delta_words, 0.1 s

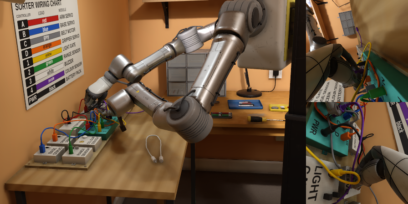R -283 491 1590, -37 87 34, -68 0 -73, 0, tips 19 46 122, 20 55 122, 7 47 75, -11 44 67. L -209 470 1455, -72 43 54, -57 6 -82, 0, tips 18 -40 122, 19 -62 124, 7 -49 68, -11 -46 60. Base. Camera 545, -1 28 96, 100 4 0

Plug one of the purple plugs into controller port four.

R right 1 up 14 away 5 open 1t504531482i506473480m500500497r500501497 L tipaway 0 open 1t504470484i506529479m500501501r500500500 B500500500
